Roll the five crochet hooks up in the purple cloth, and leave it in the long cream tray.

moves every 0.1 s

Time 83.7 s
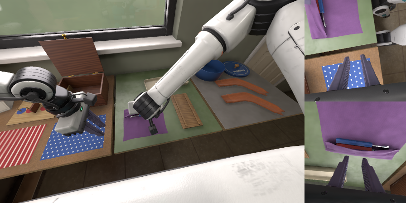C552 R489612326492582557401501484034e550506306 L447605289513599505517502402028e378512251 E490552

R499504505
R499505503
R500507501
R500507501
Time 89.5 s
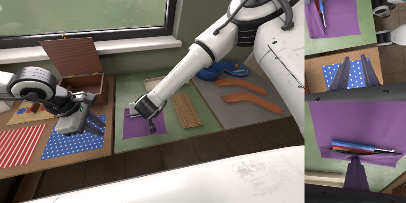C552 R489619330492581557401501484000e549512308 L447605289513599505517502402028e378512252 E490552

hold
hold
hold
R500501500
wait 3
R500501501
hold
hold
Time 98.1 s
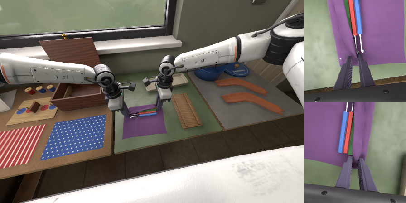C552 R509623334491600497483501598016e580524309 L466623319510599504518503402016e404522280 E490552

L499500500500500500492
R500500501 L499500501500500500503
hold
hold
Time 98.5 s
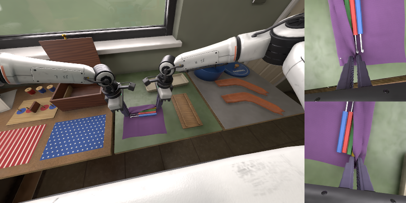C552 R509623335491600497483501598008e580524309 L465623319510599504518503402009e404522280 E490552

R499500500500500500497 L500500500500500500495
hold
R500500501
hold
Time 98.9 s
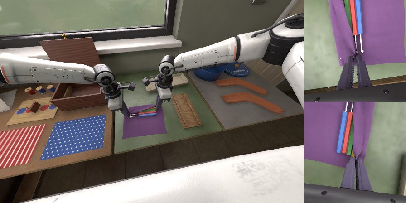C552 R509623335491600497483501598004e579524309 L465623319510599504518503402002e404522280 E490552

hold
R500500500500500500507 L500500501500500500504
R500500500500500500490 L500500501500500500495
hold
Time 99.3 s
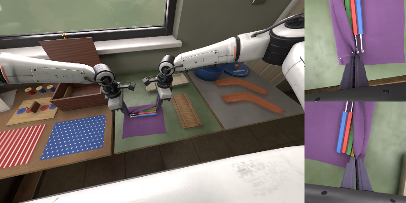C552 R509623335491600497483501598004e579524309 L465623320510599504518503402002e404522280 E490552

hold
hold
hold
hold
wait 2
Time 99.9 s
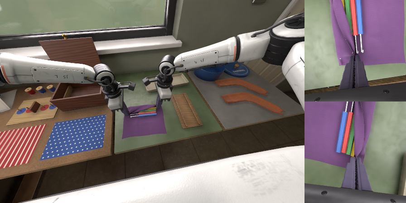C552 R509623335491600497483501598002e579524309 L465623320510599504518503402002e404522280 E490552

hold
hold
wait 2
R500499501 L499499500
R500497501 L499496501
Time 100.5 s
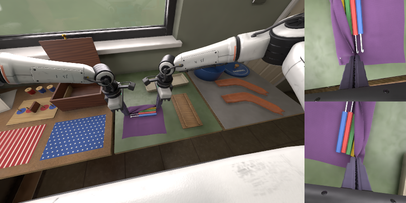C552 R509622335491600497483501598002e579524309 L465622320510599504518503402002e404522280 E490552

R500495501 L499493502
R500494502 L499491503500501501500e502492500
R500494503 L499491504
R500493503 L499492504500500500500
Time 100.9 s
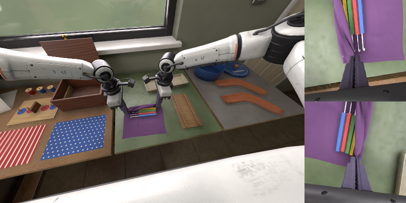C552 R509620336491600497483501598002e580523309 L465619321510599504517503402002e404520280 E490552

R500493504 L498493506
R500494506 L498493508
R499495507 L498494510
R498495507 L498495511
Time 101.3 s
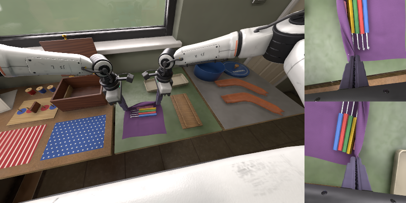C552 R508618339491600497483501598002e579523309 L464616325510599504518503402002e404520280 E490552

R499495506 L498497510
R500497504 L499498507
R500499502
L500499501
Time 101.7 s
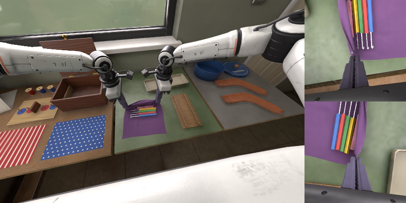C552 R508617340491600497483502598002e579522309 L463615327510599504518503402002e405520281 E490552

hold
hold
hold
R500499503 L500499504
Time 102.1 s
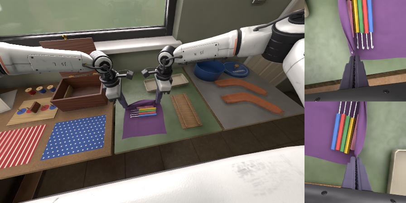C552 R508617340491600497483501598002e579522309 L463615328510599505518503402002e405520281 E490552

R499499505 L499498508499500500500
R499499507 L498498511497500500500
R498498510 L497497515496500500500
R498498511 L497497516496500499500
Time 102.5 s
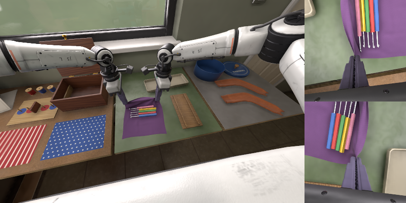C552 R507616344491600497483502598002e577523310 L463614333510599500517498402002e408522283 E490552

R498499510 L497498515497500499500
R498500509 L497500515497501500500
R498501509 L498502515496501500500
R499503508 L498505515495500499500
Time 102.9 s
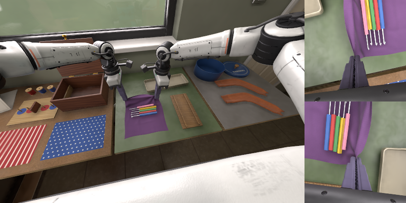C552 R507616348491600497483502598002e575524310 L461614340512599493517491402002e414527286 E490552

R499504507 L497507514495500499500
R499504506 L498507511496501500500
R500504505 L499506508497501500500
R500505503 L499506505498500500500
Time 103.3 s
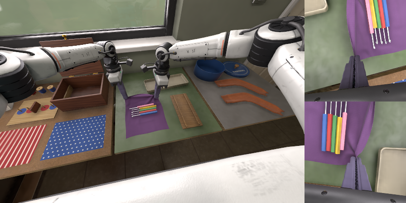C552 R506618350491600497483502598002e573526311 L461617344513598487516485402002e423533289 E490552

R499505503 L499506504
R500506503 L499507503499500500500
R500507502 L498507503
R500506501 L499506502499500500500
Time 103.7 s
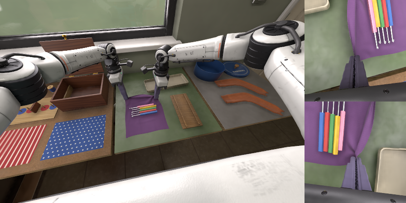C552 R506621351491600497483502598002e572528311 L460620346513598485516483403002e427537290 E490552

R501505501 L499505502499500500500
R501504501 L500504501
R500502500500501500500 L500503500
R500501500
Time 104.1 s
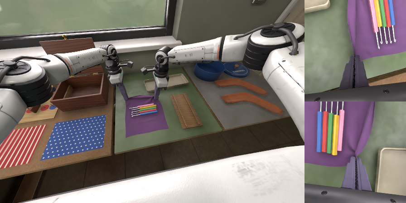C552 R506622352491600497483501599002e572529311 L460621346513598484516482403002e429538290 E490552

hold
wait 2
R500500501500500500514
R499500502500500500523
R499500504
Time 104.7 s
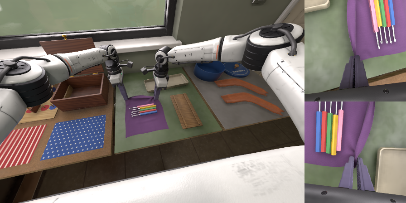C552 R506622352491600497483501599020e571529311 L460621346513598484516483403002e429538290 E490552

R499500505500499500525
R499500504
R499500503
hold
